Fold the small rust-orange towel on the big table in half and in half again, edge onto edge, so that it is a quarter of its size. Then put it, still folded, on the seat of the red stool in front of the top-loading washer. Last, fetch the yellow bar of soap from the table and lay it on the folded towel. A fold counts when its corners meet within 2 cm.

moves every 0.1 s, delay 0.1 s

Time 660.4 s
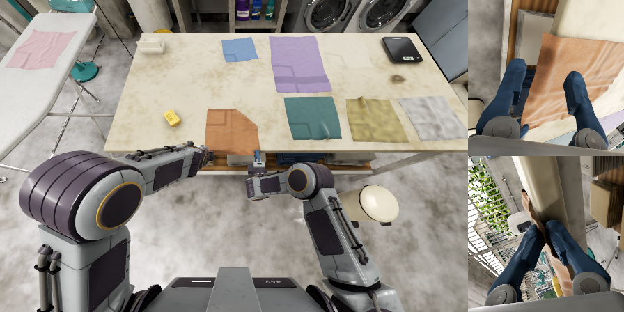C569 R526667319499526597501597474001e545595270 L471651309500591542499458591040e456549257 E500569

R500500500 Le452516517
L500500500e451523516
Le453528515
Le456533514
Le460537512
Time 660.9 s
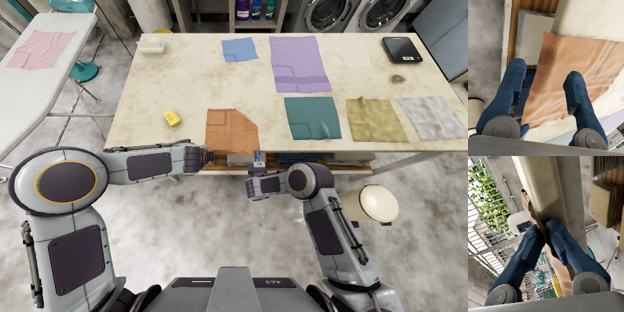C569 R526667319499526597501597474001e545595270 L471651309500591542500458591040e437558263 E500569

L499501500e464540510
Le469543508
L499502499502500501500e476540506
L499504498507500501500e484528503
L499507496512500501500e492519502
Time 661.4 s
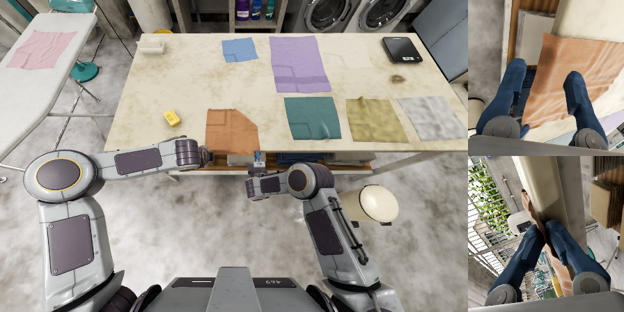C569 R526667319499526597501597474001e545595270 L471651309500590544500456590040e425573267 E500569

L500510493517500500500
L500511491519500500500
L500512491521501500500
L500512490522501500500
L499512490523500500500
